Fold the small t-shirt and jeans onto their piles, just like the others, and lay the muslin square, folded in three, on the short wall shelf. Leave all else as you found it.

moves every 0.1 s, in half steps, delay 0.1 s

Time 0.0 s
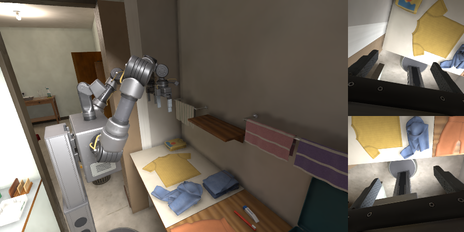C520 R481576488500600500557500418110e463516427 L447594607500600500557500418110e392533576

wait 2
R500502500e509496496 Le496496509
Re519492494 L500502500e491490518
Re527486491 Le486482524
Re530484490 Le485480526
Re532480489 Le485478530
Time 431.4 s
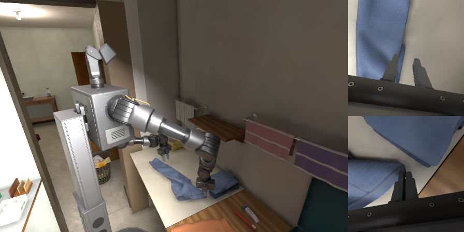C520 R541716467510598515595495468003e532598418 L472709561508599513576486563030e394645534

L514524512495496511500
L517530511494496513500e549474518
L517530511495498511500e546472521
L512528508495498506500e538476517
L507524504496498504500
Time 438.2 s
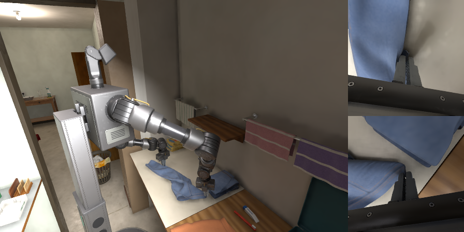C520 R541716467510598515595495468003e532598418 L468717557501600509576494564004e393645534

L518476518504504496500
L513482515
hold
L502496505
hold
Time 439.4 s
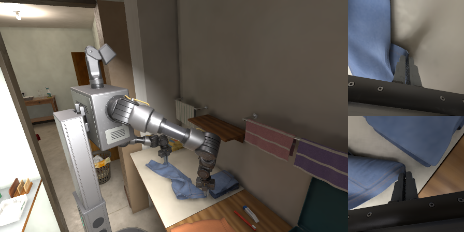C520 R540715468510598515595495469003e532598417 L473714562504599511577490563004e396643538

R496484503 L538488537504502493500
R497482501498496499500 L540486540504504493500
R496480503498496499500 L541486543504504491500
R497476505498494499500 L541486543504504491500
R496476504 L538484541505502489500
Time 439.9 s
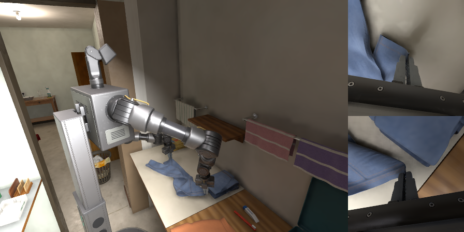C520 R540710468510599514596495473003e533595416 L482711572511598514578483560004e404638543

R496476503500496500500 L532482538507504490500
R497476505501494498500 L523484534506504492500
R497476505 L517482533506504492500
R497474505498494499500 L510480530506502492500
R496472507500494500500 L504476529509502491500
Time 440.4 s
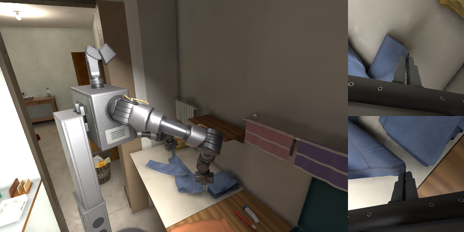C520 R539704469510598515597494477003e534591415 L488707581518596519578474557004e406636546

R496470509501494498500 L499472529509502491500
R494468508501494498500e507478499 L496470530509504491500
R495466511502494496500 L495464529507504490500
R496462513502492496500 L494460530509504491500e472508520
R494462513502492496500 L493458532509502491500e471508521
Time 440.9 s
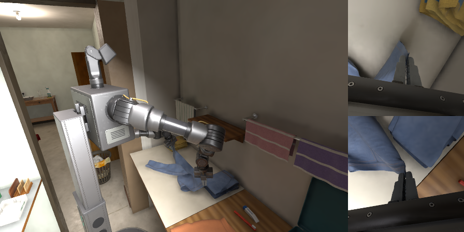C520 R538696472511598516598492482003e536586414 L487699588526593525577464553004e400638549

R493460514502492496500 L493456532509504491500
R493460514502492496500 L492456534509504491500
R493458514503492495500 L490454533509504491500
R493458514503492495500 L491454531509502491500
R491458513503492495500 L492452530509502491500
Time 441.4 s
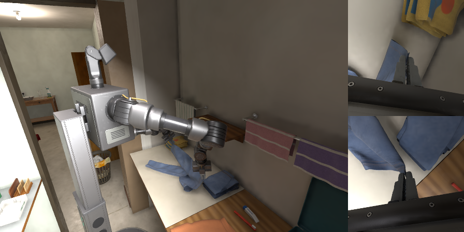C520 R536686475513597519599489489003e537581412 L486688595534589531576455547004e393640553

R491458513504492497500 L493450528509502491500
R492458512502492496500 L492450525509504491500
R492456512502492496500 L491452522509502491500
R493456510503492495500 L492454521509502491500
R493454510503492495500e505472498 L495454520507502490500
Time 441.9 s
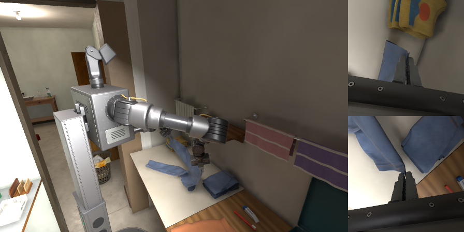C520 R534676479515596523599486496003e538576411 L484676601541583537573446542004e388641556

R494456508502492496500 L494454517507502490500
R495450511502492496500 L495452515507502490500
R495448511502492496500 L494450517509502491500e485500513
R495446511501490494500 L494448517507504490500e487498512
R495446511501490494500 L493446519507504490500e490500506
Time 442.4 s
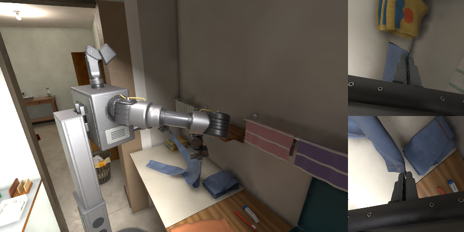C520 R533664481517595526598482503003e539570410 L483664605549577541569437536004e385641557

R495446511501490494500 L491446518507502490500
R496446509503492495500 L491446513508502488500
R496446507503492495500 L492446512507502490500
R496446507501492494500 L492448512507502490500
R496450507500492496500 L493452510507502490500
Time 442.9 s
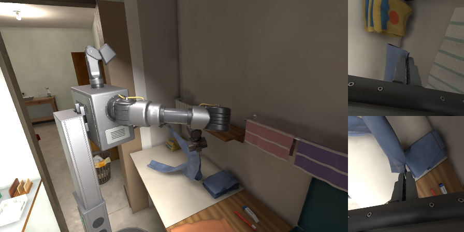C520 R532650483519594529597477510003e540563410 L481650609556570544564430531004e384642556

R496456509500492496500 L492456512506502492500
R496458509502492496500 L493460510504502493500
R496462507500494496500 L494464508504500493500
R498470504501496498500e501474503 L496472504503500495500
R496478503501496498500e503480504 L497476505504500496500
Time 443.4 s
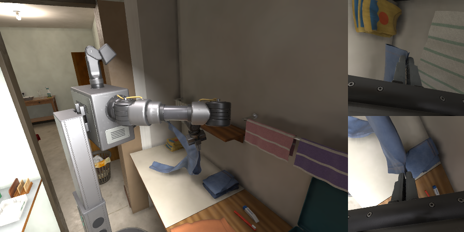C520 R531640486520593531595474515003e540557411 L479641610561565545560425527004e386643554

hold
hold
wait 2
R501498498
hold
hold
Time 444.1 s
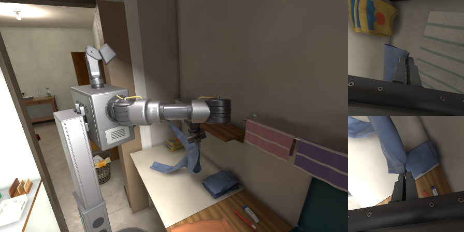C520 R530639486520593532595474516003e540556411 L479640611562564546559424527004e386643554

hold
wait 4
R501512498498500499500 L500504500499500502500
R504524497496500498500 L504510497
R509538496 L507518495498500504500
R512544495496500498500 L509524496498500504500
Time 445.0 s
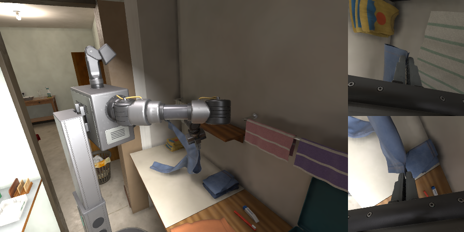C520 R531642486521593530595473517003e540558411 L480641610561565545560425527004e386642554

R513550493494500499500 L510526494498500504500
R514552494494498499500 L511528492498500504500
R513556493494498499500 L509530491496500504500
R513558493495498497500 L509530491496500504500
R511554492495498497500 L510528489496500504500
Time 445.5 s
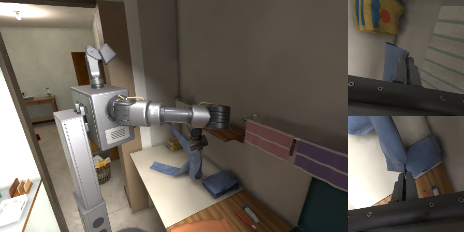C520 R534655484521594527595474519003e540566413 L482648609559568543562428529004e386642555

R512550490494498499500 L511526487497500505500
R509544491494498499500e499518511 L508524488497500505500
R506538492494498499500e500516509 L506522487
R500528491496496500500e499510506 L504520487498498504500
R494522486496496500500 L504518484496500504500
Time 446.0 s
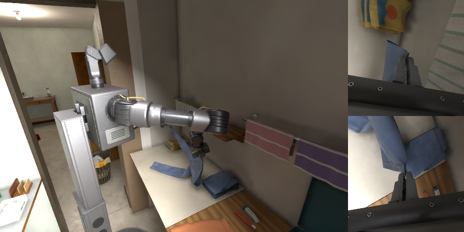C520 R536666483521595522594474522003e539571415 L485655606556571542565431531004e386642556

R487516482495494502500 L503514481
R478516478495494502500 L499514479496500503500
R470514471494494504500 L497516479498500504500
R464512469493492505500 L497514479498500504500
R461510467493492505500 L496514476498500504500
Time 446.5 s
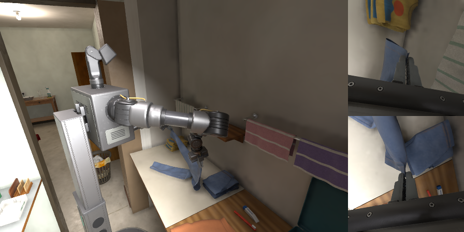C520 R532670477518596519593477528003e539572414 L485658601554574540567434533004e386643555

R457512465495490506500 L495514475498500504500e493500501
R454512466495492506500 L495514475498500504500e494500499
R454512466494492508500 L495514475496500503500e495502497
R453514468492492507500 L493514474496500503500
R454514466493492505500 L491512478496500503500
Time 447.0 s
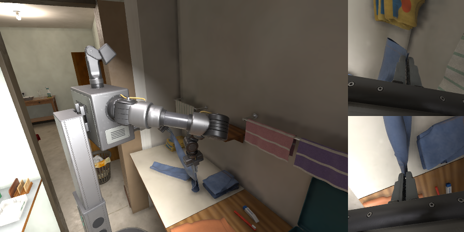C520 R521673469511598515592484536003e538574411 L484662595552577538569436534004e384643554

R455514469494492504500 L493512479498500504500
R459514471496494504500 L495512479498500504500
R461516471496494504500e496512498 L496512478497500505500
R467518472496494503500e497510496 L494512477497500505500
R466520474496494503500 L494512477498500504500
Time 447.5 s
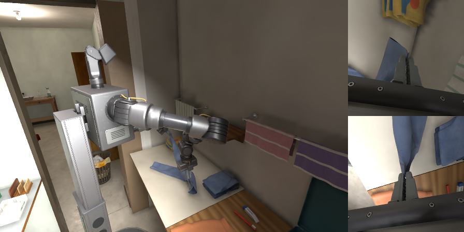C520 R511677462507599511590489542003e538577410 L482665589549579536571439535004e383644553

R465522471496494503500 L494514477498498504500
R462524472495494502500 L495514475497500505500
R463526471495494502500 L495512475497500505500
R462526472496494503500 L495512475498500504500
R465528471497494501500 L495512475498498504500
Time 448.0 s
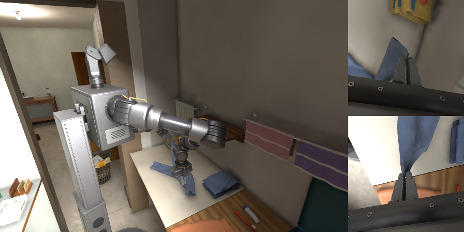C520 R503683455505600508588492547003e536583409 L481668583546581535573443537004e381644553

R466526474497494501500 L495512475498500504500
R466524474497496501500 L494510477498500504500
R468524475496496503500 L495510479498500504500
R470524476497496501500 L496510482498500504500
R474522480497496501500e496516498 L497510483498500504500
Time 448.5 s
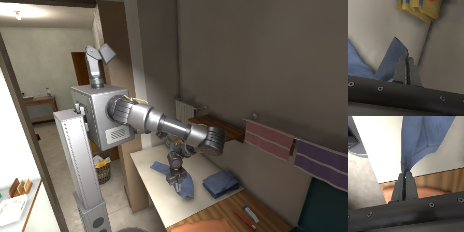C520 R494689449504600506586494550003e534589408 L480671578544583534575445538004e381644553

R478518482 L496510485498500504500
R484514487499498502500 L497508487
R486510488497498501500 L498504490499500502500
R492506494
R495502497500498500500 L499500497
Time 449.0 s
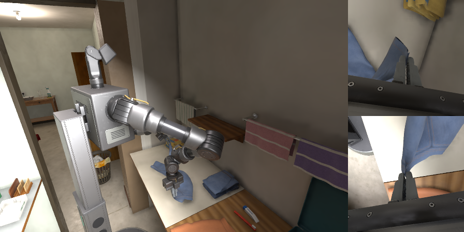C520 R490693445503600504585495552003e533592408 L479673575542585533576448538004e381644553

hold
hold
L500498500
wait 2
L499498502
hold
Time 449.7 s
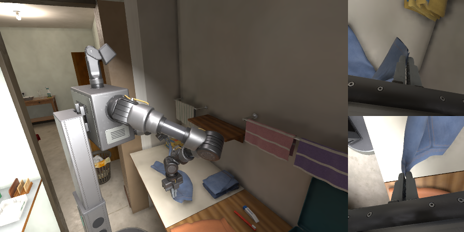C520 R490693445503600504585495553003e532592407 L479673574542585533576448538004e381644553

hold
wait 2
L489504499499500502500
L479508496498500504500
L468514493498500504500
L461516489499498506500
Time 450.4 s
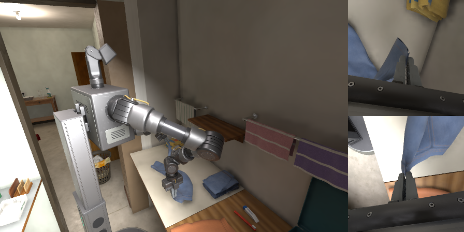C520 R490694445503600504585495553003e532592407 L476674574540586532577449539004e378645552

L451522487498498508500
L448524488498498508500
L447524485498500508500
L444526483498500508500
L444526483498500508500
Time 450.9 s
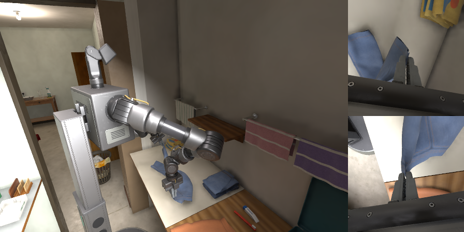C520 R490693445503600504585495553003e532592407 L464680570534588532580455540004e369647551

L444530483497498510500
L447530485496498509500
L448530483496498509500
L451530482496498507500
L451532482496498507500
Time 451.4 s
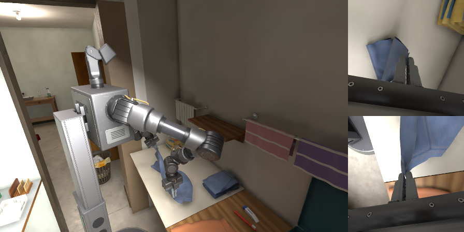C520 R490693445503600504585495553003e532592407 L451687566528592529582462542004e359649549

L451534482496500507500
L449538481495500506500
L452540480495498506500
L453542481495498506500
L457538483496498507500
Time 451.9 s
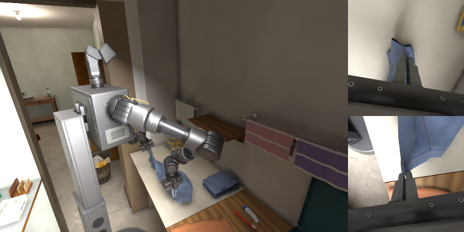C520 R490693445503600504585495553003e532592407 L439697561522594526584468545004e349649545

L458536486496498507500
L462534488495498506500
L464534487496498504500
L467534486496498504500
L466534488496498504500
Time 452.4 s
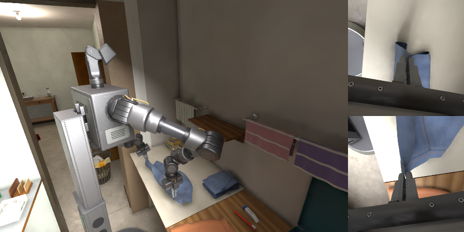C520 R490693445503600504585495553003e532592407 L430705558517596523584474547004e343649541

L468534488496498504500
L466536488496498504500e478498487
L468534488496498504500
L469532487496498504500
L474526489496498503500
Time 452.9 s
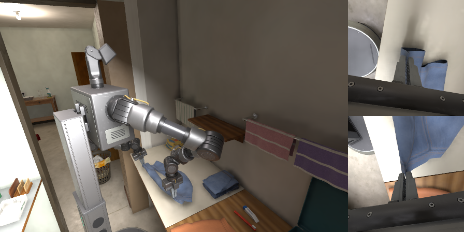C520 R490693445503600504585495553003e532592407 L422714555513597519584479549004e338649537

L476524490496498503500
L481518493
L486514493
L490508497499500502500
hold
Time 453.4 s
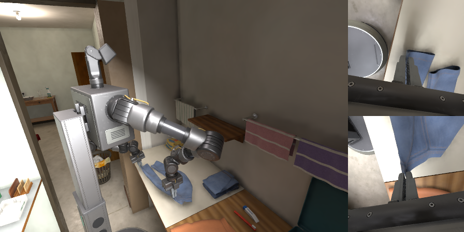C520 R490693445503600504585495553003e532592407 L418718553512598518584481550004e335649534

L500500500
hold
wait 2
L500500500500500500505
hold
hold
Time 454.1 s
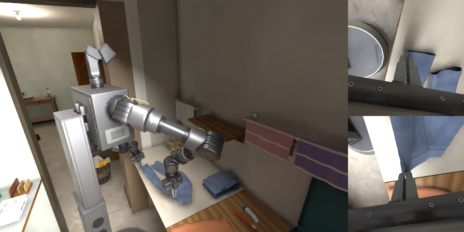C520 R490693445503600504585495553003e532592407 L418718553511598517584481551004e336649534

hold
L500498500500500500513
hold
L500496500500500500508
hold
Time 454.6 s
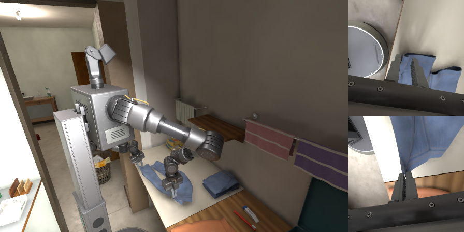C520 R490693445503600504585495553003e532592407 L418718553511598517584481551028e336649534

L499494502
L501490503500498500500
L504482504500496500500
L510472507501492498500
L513464513501490498503
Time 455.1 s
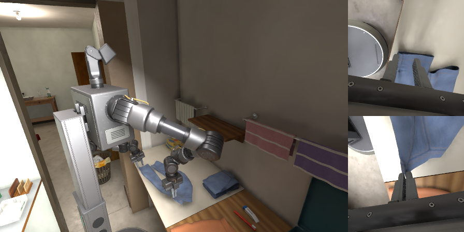C520 R490693445503600504585495553003e532592407 L418715554511598517583481552030e336649534

L519462516498488499500
L522462518498486499500
L523468516498486499500
L525476517500484500500
L530488517500484500500
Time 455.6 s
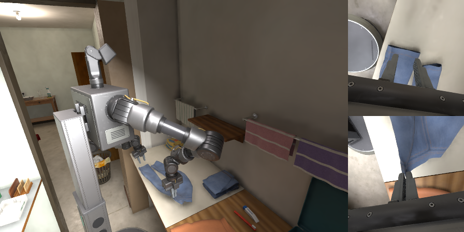C520 R490693445503600504585495553003e532592407 L423707558511598518577481561033e342651533

L537496516498484499500
L543500517498482499500
L549502518496480500500
L553504520496480500500
L555506523496480500500
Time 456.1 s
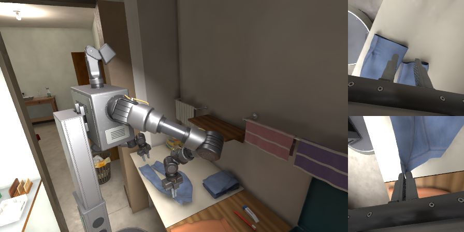C520 R490693445503600504585495553003e532592407 L433706562508598517566482573033e355652535

L556506521497480501500
L557504520497480501500
L552504517496482500500
L546504516496484500500
L535504511497488501500
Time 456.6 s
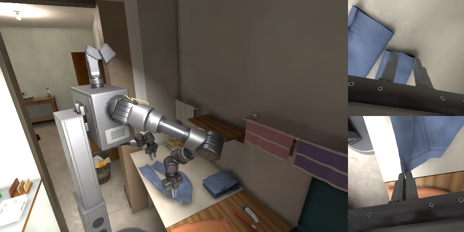C520 R490693445503600504585495553003e532592407 L446708567505599514554485583033e371651536

L527502509497490501500
L515502505
hold
hold
L500498500
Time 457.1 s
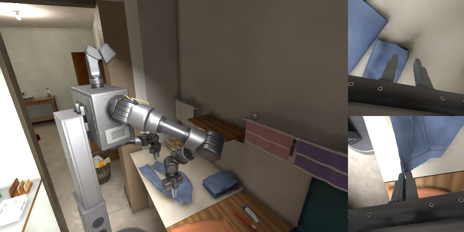C520 R490693445503600504585495553003e532592407 L451708568503599513549487586033e376650537

hold
L501504503499500502500
L502512505496498503500
L503522508495498506503
L504530509491498509500
L504534509491498509500
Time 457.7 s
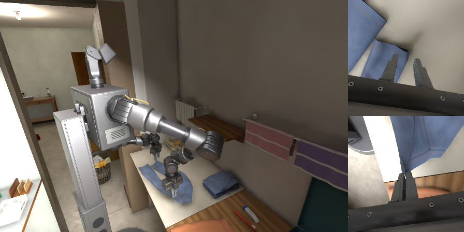C520 R490693445503600504585495553003e532592407 L452712570499600510548492587036e380649537

L504532506492498507496
L500528504496498504500
L502524501
L500520500
L498518499
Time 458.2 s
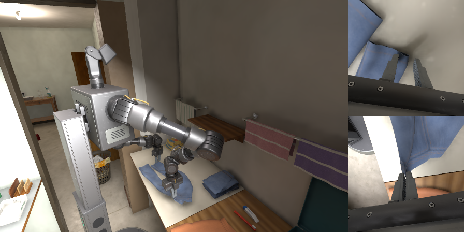C520 R490693445503600504585495553003e532592407 L452719570496600506547497588032e385647537

L498514499
L498512499
hold
L499504502
hold
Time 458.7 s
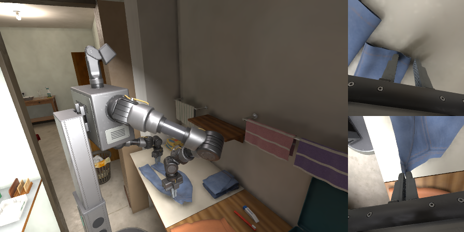C520 R490693445503600504585495553003e532592407 L452721571496600506548497588032e386647536

hold
L498502499500500500503
hold
L498502499500500500493
L497502496
L496502494500500500484
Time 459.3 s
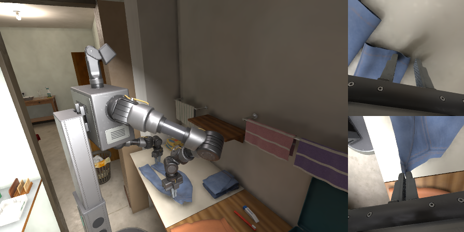C520 R490693445503600504585495553003e532592407 L452721570496600506548497588028e386647536

L495502493
L495502493500500500491
L495502493500500500491
L496502494500500500497
L496502494
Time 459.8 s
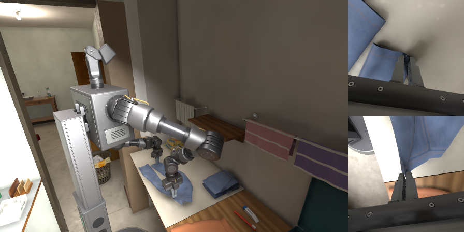C520 R490693445503600504585495553003e532592407 L451721569496600505548497588006e384648535

L495502493
L495502493
L496502494
L497502496
hold
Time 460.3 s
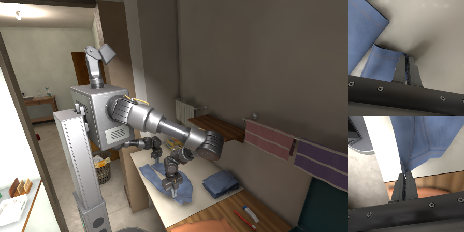C520 R490693445503600504585495553003e532592407 L451721567496600506548497588006e383648535

hold
hold
L496502498
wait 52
L500496504502502501500
L502486510503506499500
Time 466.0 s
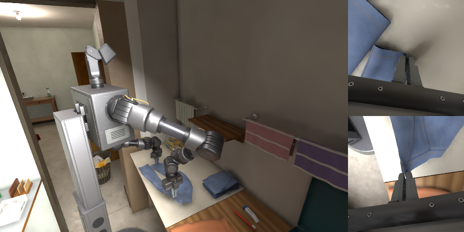C520 R490693445503600504585495553003e532592407 L450721567496600506548497588005e383648535

L503474517504508497500
L504466520506510496500
L505466521505510498495
L505470516505508498500
L504482511
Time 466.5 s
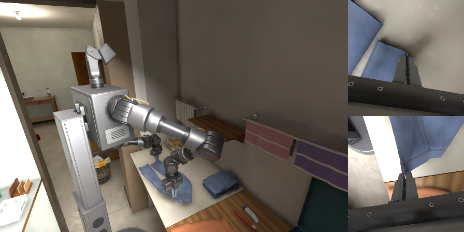C520 R490693445503600504585495553003e532592407 L451715571498600510554493584004e381648538

L500494504500502500500
hold
hold
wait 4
L498500499
hold
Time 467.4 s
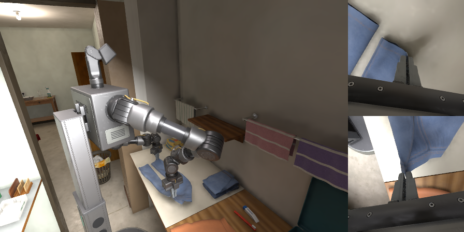C520 R490693445503600504585495553003e532592407 L451713572499599510555492583003e381648538

L498502499
hold
hold
hold
L505498507501504498500
L509496513501508498500
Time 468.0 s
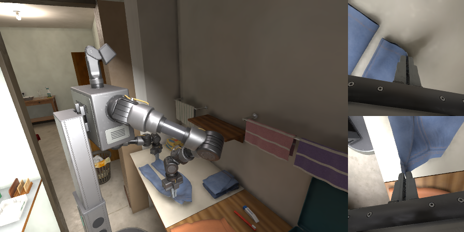C520 R490693445503600504585495553003e532592407 L452713572499599510556492583003e381648538

L514492521501512498500
L517492524501514498500
L521490530502518496500
L521490533502518496500
L524492537502520496500
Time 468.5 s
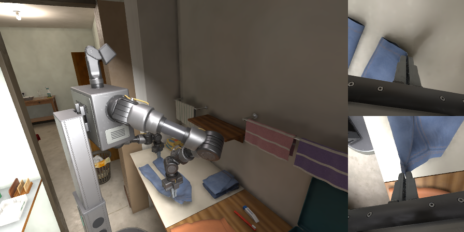C520 R490693445503600504585495553003e532592407 L456711578502599511565490575003e384647541

L526494538502520496500e521488526
L525494535502522496500
L524492532502520496500
L524494528501520498500
L525494526501518498500
